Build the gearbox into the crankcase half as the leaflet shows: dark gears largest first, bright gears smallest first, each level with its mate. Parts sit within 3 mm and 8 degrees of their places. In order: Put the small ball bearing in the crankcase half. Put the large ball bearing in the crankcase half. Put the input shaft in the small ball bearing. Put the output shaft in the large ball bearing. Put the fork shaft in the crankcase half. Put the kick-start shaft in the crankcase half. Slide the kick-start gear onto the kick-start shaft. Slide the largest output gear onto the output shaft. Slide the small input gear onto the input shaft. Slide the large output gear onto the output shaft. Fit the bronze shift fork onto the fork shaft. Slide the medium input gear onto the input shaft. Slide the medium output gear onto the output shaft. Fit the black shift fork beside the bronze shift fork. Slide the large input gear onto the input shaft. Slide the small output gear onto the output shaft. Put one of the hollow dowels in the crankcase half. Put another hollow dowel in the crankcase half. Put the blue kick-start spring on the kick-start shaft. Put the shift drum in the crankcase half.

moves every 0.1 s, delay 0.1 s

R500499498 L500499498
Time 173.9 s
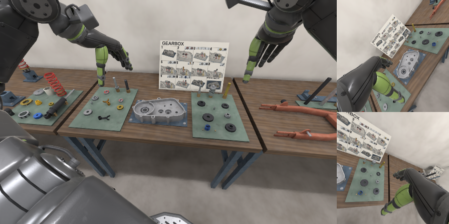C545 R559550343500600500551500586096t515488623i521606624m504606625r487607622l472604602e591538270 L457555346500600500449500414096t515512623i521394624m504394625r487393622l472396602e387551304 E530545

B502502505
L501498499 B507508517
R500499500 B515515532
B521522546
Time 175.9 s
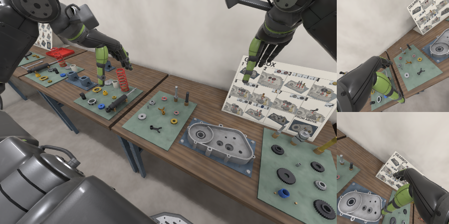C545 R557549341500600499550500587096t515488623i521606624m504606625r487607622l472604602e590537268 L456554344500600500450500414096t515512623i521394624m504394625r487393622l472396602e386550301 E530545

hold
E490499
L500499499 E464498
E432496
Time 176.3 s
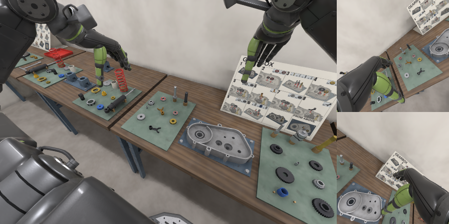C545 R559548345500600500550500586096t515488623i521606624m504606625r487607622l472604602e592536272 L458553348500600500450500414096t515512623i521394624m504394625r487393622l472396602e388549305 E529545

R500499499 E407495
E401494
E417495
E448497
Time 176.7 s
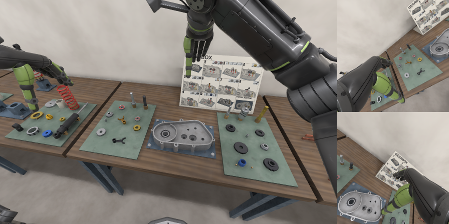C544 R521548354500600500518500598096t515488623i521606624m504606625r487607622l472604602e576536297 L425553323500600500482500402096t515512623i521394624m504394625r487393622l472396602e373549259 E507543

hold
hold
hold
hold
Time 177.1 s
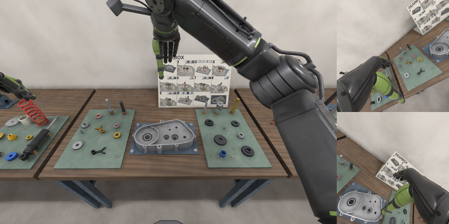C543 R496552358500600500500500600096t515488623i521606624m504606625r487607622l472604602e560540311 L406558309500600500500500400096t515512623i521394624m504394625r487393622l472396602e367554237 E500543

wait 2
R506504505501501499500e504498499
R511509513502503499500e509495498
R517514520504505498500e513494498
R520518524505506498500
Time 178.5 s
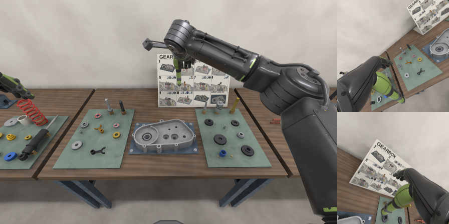C543 R516573384512598515522482596096t515488623i521606624m504606625r487607622l472604602e569546311 L406557309500600500500500400096t515512623i521394624m504394625r487393622l472396602e367553237 E500543

R522523525505507497500
R522524526505507497500
R522523526506507497500
R521521525506506498500
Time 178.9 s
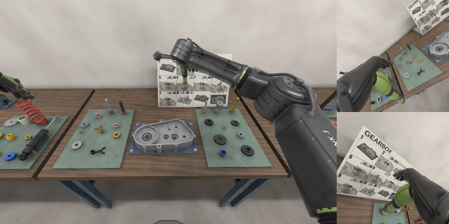C543 R526584397519596521531474592096t515488623i521606624m504606625r487607622l472604602e567552312 L406557309500600500500500400096t515512623i521394624m504394625r487393622l472396602e367553237 E500543

R518517521505505498500
R514512516504504498500
R510507511503503499500
R507504507502502499500
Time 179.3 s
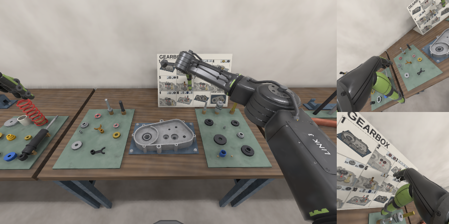C543 R534592406524594526537467587096t515488623i521606624m504606625r487607622l472604602e563557313 L406557309500600500500500400096t515512623i521394624m504394625r487393622l472396602e367553237 E500543

R505501503
hold
hold
hold
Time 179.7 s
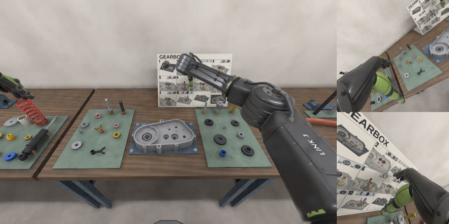C543 R536593409525593527538465586096t515488623i521606624m504606625r487607622l472604602e562558313 L406557309500600500500500400096t515512623i521394624m504394625r487393622l472396602e367553237 E500543

hold
hold
R501498498
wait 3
R510499498500499500500
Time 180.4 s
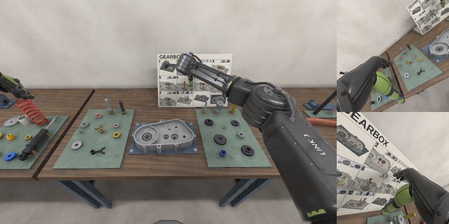C543 R536593409525593527538465586096t515488623i521606624m504606625r487607622l472604602e562558313 L406557309500600500500500400096t515512623i521394624m504394625r487393622l472396602e367553237 E500543

R520499497499496499500
R531499497498494498500
R538500498498492497500e535498493
R540499498498491497500
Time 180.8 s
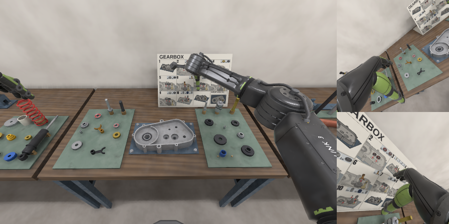C543 R546593408526593527531466589096t515488623i521606624m504606625r487607622l472604602e571558312 L406557309500600500500500400096t515512623i521394624m504394625r487393622l472396602e367553237 E500543

R539498498498492497500
R540501498497492497500
R541499499498491497500
R541499498498491497500
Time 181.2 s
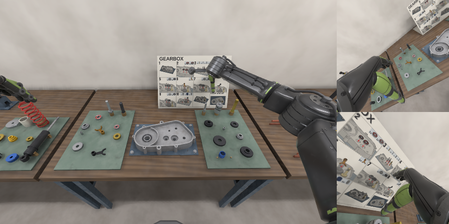C543 R561595409527592527517468593096t515488623i521606624m504606625r487607622l472604602e584559308 L404558309500600500501500400096t515512623i521394624m504394625r487393622l472396602e366555237 E500543

R540499497497492497500e525497487
R533499498498493497500
R526499498499495498500
R518498499499497499500
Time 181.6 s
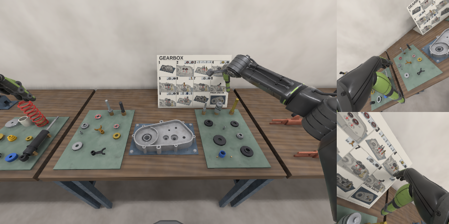C543 R576594408528592527504470595096t515488623i521606624m504606625r487607622l472604602e595558303 L404557309500600500501500400096t515512623i521394624m504394625r487393622l472396602e365554237 E500543

R512499499499498499500
R506499499
hold
hold
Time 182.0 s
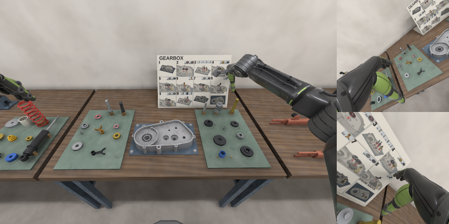C543 R581594408529592527502471596096t515488623i521606624m504606625r487607622l472604602e597558302 L404557309500600500501500400096t515512623i521394624m504394625r487393622l472396602e365554237 E500543

hold
Lr500502500
Li501500500m501500500r500520501l501508504
Li502500500m502500500r501551487l503537506
Li502500500r502561457l507561486
Lr502540448l506552460
Lr502514464l504525456
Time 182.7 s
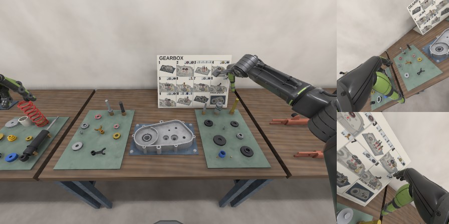C543 R581594408529592527502471596096t515488623i521606624m504606625r487607622l472604602e597558302 L404557309500600500501500400096t515512623i523395624m506394625r488447605l475437607e365554237 E500543

Lr501501488l500503472
Lr500500498l500500492
R501498498500499501500 L501500500i500502501r500499496l500499496
R499497494499497501500 L503505505500501500500t500494502i500505502m500503501
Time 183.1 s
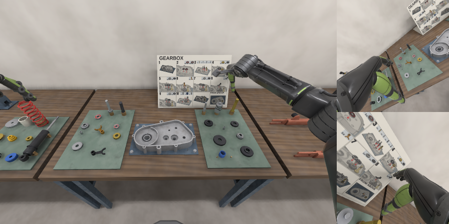C543 R581594408529592527502471596096t515488623i521606624m504606625r487607622l472604602e597558302 L404557309500600500501500400096t515512623i523394624m506394625r490460570l478461562e365554237 E500543

R496496490498494502500 L507511511500502500500t500496501i500505501m500505500
R492495486496490503500 L512517518500504500500t500496501
R489494482494488503500 L516522524500505500500t500496500i501503499m500504499
R488495480493487504500 L517525527501505500500t500497501i501500500m500501500
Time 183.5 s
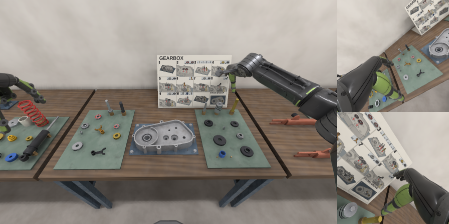C543 R578593405524594526494475597096t515488623i521606624m504606625r487607622l472604602e601557299 L407562315500600499497499400094t515508624i523400626m506398625r490460566l478461560e366551237 E500543

R489497480493487504500 L516527527501505500500t500488502i500505501m500505501r500500498l501500499
R489496481494487504500 L515528526501505500500t500496500i500504500m500505500r499500500l501500500
R488495481494487504500e508495493 L514527526501505499500t500492501i499505501m500505500r500500499l500500499e507479516
R488496480493487504500 L512526527501505499500t500503498i500501499r500500501l500500501
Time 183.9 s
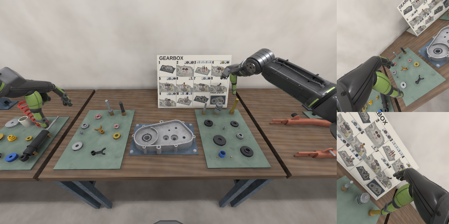C543 R572591396514597521475483595096t515488623i521606624m504606625r487607622l472604602e606557295 L413575327500600499489499401080t515499626i524405626m506403626r490460565l479461559e367539241 E500543

R488496481493487504500 L511526528501505500500t500501499i500502500m501505500
R487499483494486504500 L513524528501505500500t500501499
R487505483495486502500 L514525528501505499500t500497500i500504500m500505500
R486509484495486501500 L515523528501505499500t500496500i500503500m500505500
